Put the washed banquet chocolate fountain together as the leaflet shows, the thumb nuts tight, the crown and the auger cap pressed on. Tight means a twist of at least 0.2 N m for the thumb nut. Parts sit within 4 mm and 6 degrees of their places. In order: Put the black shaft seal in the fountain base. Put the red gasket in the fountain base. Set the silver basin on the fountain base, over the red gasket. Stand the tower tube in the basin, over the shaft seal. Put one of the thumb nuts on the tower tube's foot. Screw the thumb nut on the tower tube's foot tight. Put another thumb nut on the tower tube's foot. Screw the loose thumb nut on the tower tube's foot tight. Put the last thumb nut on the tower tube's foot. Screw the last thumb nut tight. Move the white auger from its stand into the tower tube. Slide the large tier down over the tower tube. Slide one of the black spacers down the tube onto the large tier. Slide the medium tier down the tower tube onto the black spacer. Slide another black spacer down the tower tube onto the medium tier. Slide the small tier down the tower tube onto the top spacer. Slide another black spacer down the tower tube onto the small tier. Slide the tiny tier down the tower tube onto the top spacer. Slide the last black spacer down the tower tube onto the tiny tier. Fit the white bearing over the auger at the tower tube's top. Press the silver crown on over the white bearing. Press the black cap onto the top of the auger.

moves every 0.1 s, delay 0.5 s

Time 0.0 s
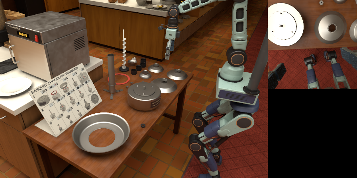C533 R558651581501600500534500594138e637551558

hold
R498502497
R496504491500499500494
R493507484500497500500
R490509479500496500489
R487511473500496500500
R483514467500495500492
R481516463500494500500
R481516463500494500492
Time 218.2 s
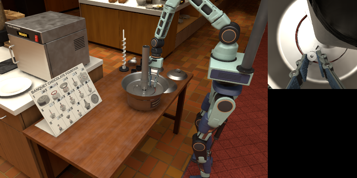C533 R533700569493598480407501538024e567549579

R497500500500535500500
R497500501500535500500e506503515
R498500502500535501500e506505520
R498500502500534501500e505507519
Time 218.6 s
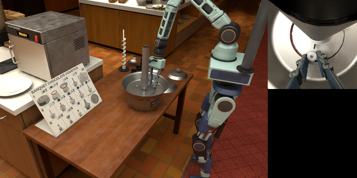C533 R534700568485598485429501571024e570548581

R498500501500535500500
R498500501500534500500e500507509
R498500501500529501500
R498500502500522501500
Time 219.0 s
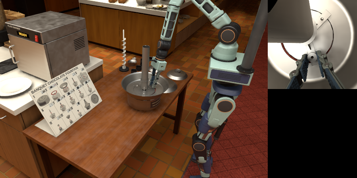C533 R533700567480598494473500596023e572548586

R498500502500513500500
hold
R498500502500501501500
hold
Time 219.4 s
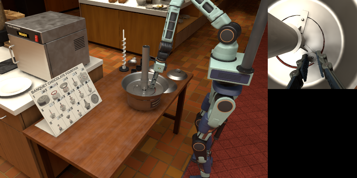C533 R532700566480598505522500598023e571551589

hold
R500500500500500500500
hold
hold
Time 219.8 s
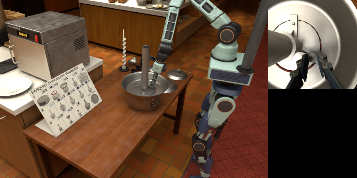C533 R532700566481598508536500593023e571552589

hold
R500500500500500500514
R500500500500500500508
hold
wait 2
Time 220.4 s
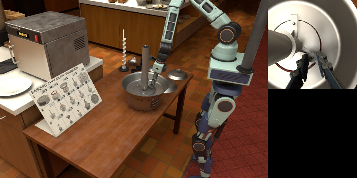C533 R532700566480598507536500593023e571552589

R499500501500495500500
R499500502500487500500
R499500502500477500500
R500500502500470500500
R500500502500467500500
